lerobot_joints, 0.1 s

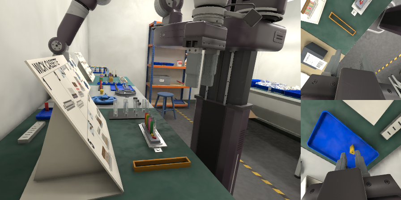R joints 23 57 48 45 0 29 -140, 467 -360 73, 0 0 -100, 89 45 0, 23. L joints 1 -1 58 118 -1 5 -85, 267 191 232, 0 0 -100, -100 -8 0, 50. Torso joints 883. Base. Camera 607 459 284, -58 -78 -24, -81 58 6
{"right_j1.pos": 22.7, "right_j2.pos": 57.3, "right_j3.pos": 48.0, "right_j4.pos": 45.5, "right_j5.pos": -0.1, "right_j6.pos": 29.1, "right_j7.pos": -139.6, "right_grip.pos": 25, "left_j1.pos": 0.7, "left_j2.pos": -1.4, "left_j3.pos": 58.3, "left_j4.pos": 118.3, "left_j5.pos": -0.8, "left_j6.pos": 4.6, "left_j7.pos": -85.1, "left_grip.pos": 53, "t1.pos": 883.3, "forward.pos": 0.0, "left.pos": 0.0, "turn_left.pos": 0.0}

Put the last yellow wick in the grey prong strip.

{"right_j1.pos": 22.5, "right_j2.pos": 58.0, "right_j3.pos": 47.8, "right_j4.pos": 45.1, "right_j5.pos": -0.1, "right_j6.pos": 29.0, "right_j7.pos": -139.9, "right_grip.pos": 25, "left_j1.pos": 0.7, "left_j2.pos": -1.4, "left_j3.pos": 58.3, "left_j4.pos": 118.3, "left_j5.pos": -0.8, "left_j6.pos": 4.6, "left_j7.pos": -85.1, "left_grip.pos": 53, "t1.pos": 883.3, "forward.pos": 0.0, "left.pos": 0.0, "turn_left.pos": 0.0}
